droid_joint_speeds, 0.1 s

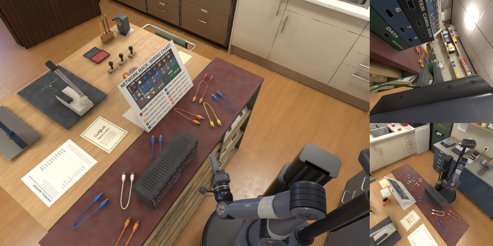R joints 70 6 132 -109 74 -129, -26 -356 989, -71 -71 1, 0 0 100, 13. Torso joints 338. Base. Camera 473 -171 2005, -48 -32 -82, -57 82 0

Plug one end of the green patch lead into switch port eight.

[0.00, 0.00, 0.00, 0.00, 0.00, 0.00, 1.00, 0.000, 0.000, 0.000, 0.00]
